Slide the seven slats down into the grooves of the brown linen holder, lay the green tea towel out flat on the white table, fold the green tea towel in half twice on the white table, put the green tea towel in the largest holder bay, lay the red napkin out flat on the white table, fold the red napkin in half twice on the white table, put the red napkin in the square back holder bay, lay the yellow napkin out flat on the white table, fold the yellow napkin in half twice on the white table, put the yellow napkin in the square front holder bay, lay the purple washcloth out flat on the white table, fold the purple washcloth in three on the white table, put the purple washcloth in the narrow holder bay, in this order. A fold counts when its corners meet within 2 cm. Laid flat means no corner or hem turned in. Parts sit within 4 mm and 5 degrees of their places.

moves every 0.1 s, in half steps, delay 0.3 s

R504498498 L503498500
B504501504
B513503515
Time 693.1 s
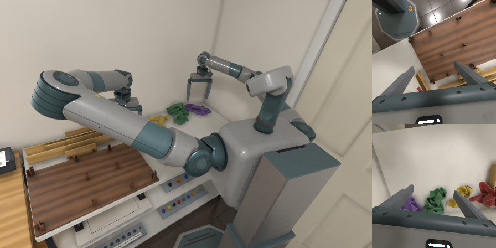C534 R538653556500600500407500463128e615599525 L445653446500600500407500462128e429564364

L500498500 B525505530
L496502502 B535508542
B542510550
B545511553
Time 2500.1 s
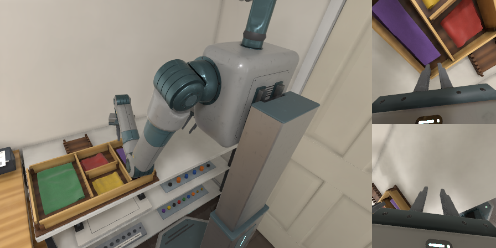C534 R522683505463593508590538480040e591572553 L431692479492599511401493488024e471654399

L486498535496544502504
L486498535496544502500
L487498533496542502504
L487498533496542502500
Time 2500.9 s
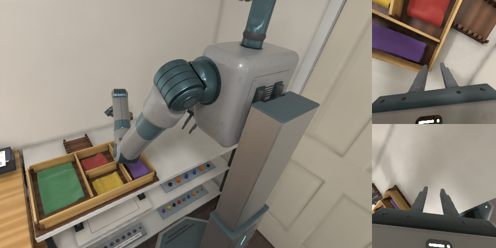C534 R522683505463593508590538480040e591572553 L426692491494599508408491539040e457645407

L487496530496540502500
L489496524496532502500
L492498517499522502500
L496498509499512502500
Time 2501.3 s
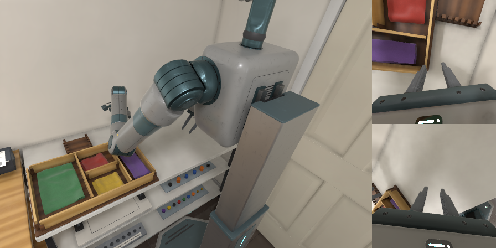C534 R522683505463593508590538480040e591572553 L424692497495600507421492561048e452640412

L499498502500506500505
hold
L501498498500500500496
hold
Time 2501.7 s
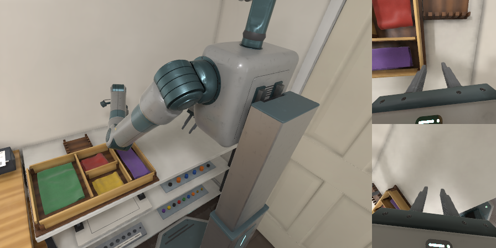C534 R522683505463593508590538480040e591572553 L422692501495600505432493573048e449637416

hold
hold
hold
L509492494503498500500
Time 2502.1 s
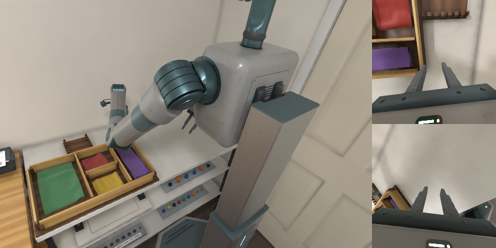C534 R522683505463593508590538480040e591572553 L422692501495600505432493573050e449636416

L518484489504494501506
L536472482506486502500
L551464476508482503503e533532477
L563456473510478503500
L570456471510476503500
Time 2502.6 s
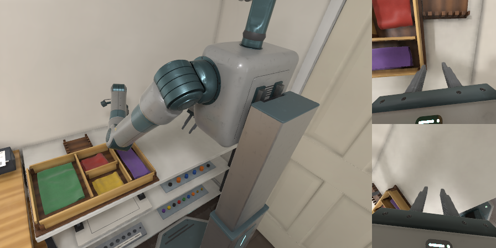C534 R522683505463593508590538480040e591572553 L423691500495600506431492572056e449637415

L577460468512474501500
L581466466511476498503
L581470464512476497500
L581472464512476497500
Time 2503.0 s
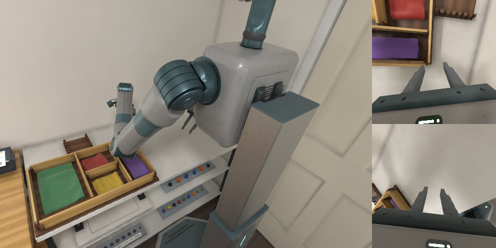C534 R522683505463593508590538480040e591572553 L433685497492599511424487563059e455643410

L584474463512476497500
L582476462512476497503
L582476462514476495500
L582474462514478495500e575528471
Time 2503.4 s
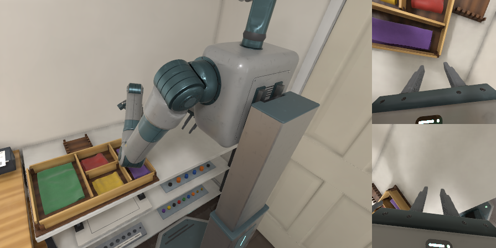C534 R522683505463593508590538480040e591572553 L446679491491598517415483551062e465650404

L582474462514478495500
L582474462512478497503
L582476462512476497500e550516465
L581476464512476497500e502508461
